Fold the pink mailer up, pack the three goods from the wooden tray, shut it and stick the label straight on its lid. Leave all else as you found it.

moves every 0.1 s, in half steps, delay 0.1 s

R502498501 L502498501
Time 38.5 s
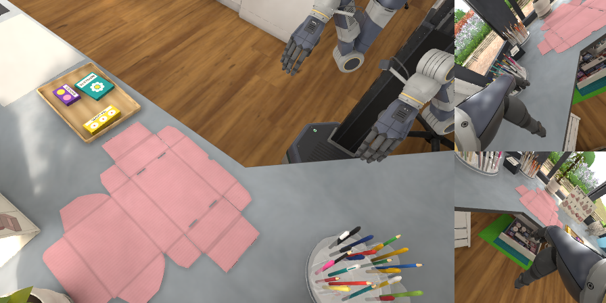C558 R579651433500600500440500420096t515488623i521606624m504606625r487607622l472604602e635662460 L619651357500600500559500580096t515512623i521394624m504394625r487393622l472396602e692652386

B501498500
B505493499
R502500501 L502500501 B511486498
B517479497
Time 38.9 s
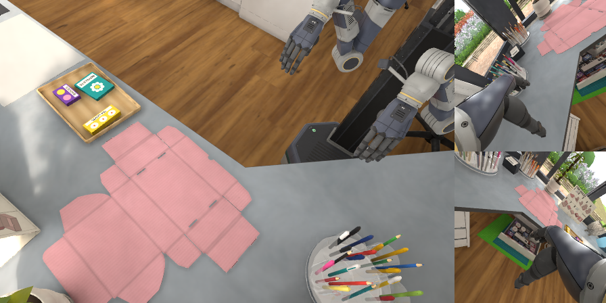C558 R576651433500600500440500420096t515488623i521606624m504606625r487607622l472604602e631662460 L615650357500600500560500580096t515512623i521394624m504394625r487393622l472396602e687652386

B522473497
B526467496
B529462495
B533457495
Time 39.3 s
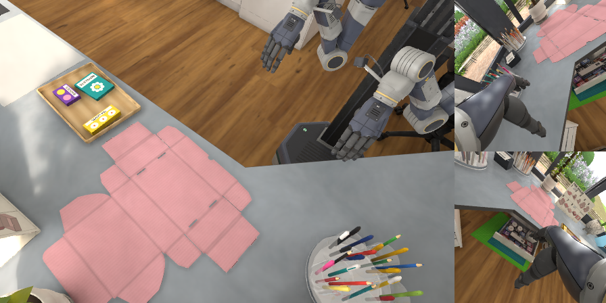C558 R557651434500600500439500421096t515488623i521606624m504606625r487607622l472604602e613662461 L595651357500600500561500579096t515512623i521394624m504394625r487393622l472396602e669652385

B536453494
B539450494
B541448493
B541447493
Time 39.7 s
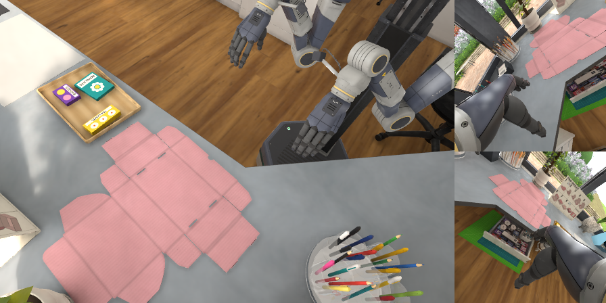C558 R529651436500600500438500422096t515488623i521606624m504606625r487607622l472604602e585662462 L565651359500600500562500578096t515512623i521394624m504394625r487393622l472396602e639652385

B541446493
B542447494
B541448494
B539450494
